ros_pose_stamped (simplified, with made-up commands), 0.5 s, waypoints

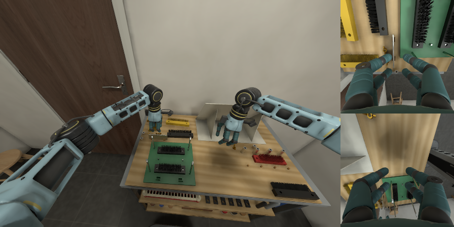R 482 -222 179, -13 14 -98, -99 2 13, 34, tips 18 -25 131, 19 25 131, -19 25 131, -19 -25 130. L 561 112 142, -2 0 -100, -100 1 2, 22, tips 19 19 131, 19 -19 131, -19 -19 131, -19 19 131. Base. Head 4 41. Camera 139 4 627, 75 5 -66, 7 -100 0
right_pose: {position: {x: 0.4816, y: -0.2218, z: 0.1794}, orientation: {x: -0.693, y: 0.715, z: 0.096, w: 0.005}}
right_gripper: {position: 0.0339}
right_thumb: {thumb_x: 0.0184, thumb_y: -0.0250, thumb_z: 0.1306}
right_index: {index_x: 0.0186, index_y: 0.0252, index_z: 0.1308}
right_middle: {middle_x: -0.0186, middle_y: 0.0249, middle_z: 0.1306}
right_ring: {ring_x: -0.0186, ring_y: -0.0252, ring_z: 0.1304}
left_pose: {position: {x: 0.5609, y: 0.1123, z: 0.1416}, orientation: {x: 0.705, y: -0.709, z: -0.007, w: 0.005}}
left_gripper: {position: 0.0218}
left_thumb: {thumb_x: 0.0186, thumb_y: 0.0192, thumb_z: 0.1308}
left_index: {index_x: 0.0186, index_y: -0.0188, index_z: 0.1308}
left_middle: {middle_x: -0.0186, middle_y: -0.0192, middle_z: 0.1310}
left_ring: {ring_x: -0.0186, ring_y: 0.0187, ring_z: 0.1311}
base: {forward: 0.0000, left: 0.0000, turn_left: 0.000}
head: {pan: 0.072, tilt: 0.721}

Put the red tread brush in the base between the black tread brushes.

right_pose: {position: {x: 0.4748, y: -0.4499, z: 0.1292}, orientation: {x: -0.695, y: 0.718, z: 0.024, w: 0.001}}
right_gripper: {position: 0.0335}
right_index: {index_x: 0.0186, index_y: 0.0249, index_z: 0.1308}
right_middle: {middle_x: -0.0186, middle_y: 0.0243, middle_z: 0.1305}
right_ring: {ring_x: -0.0186, ring_y: -0.0253, ring_z: 0.1303}
left_pose: {position: {x: 0.5677, y: 0.1063, z: 0.1057}, orientation: {x: 0.704, y: -0.710, z: 0.001, w: -0.001}}
left_gripper: {position: 0.0217}
left_thumb: {thumb_x: 0.0186, thumb_y: 0.0193, thumb_z: 0.1308}
left_index: {index_x: 0.0186, index_y: -0.0193, index_z: 0.1309}
left_middle: {middle_x: -0.0186, middle_y: -0.0194, middle_z: 0.1311}
left_ring: {ring_x: -0.0186, ring_y: 0.0194, ring_z: 0.1312}
base: {forward: 0.0000, left: -0.0001, turn_left: 0.000}
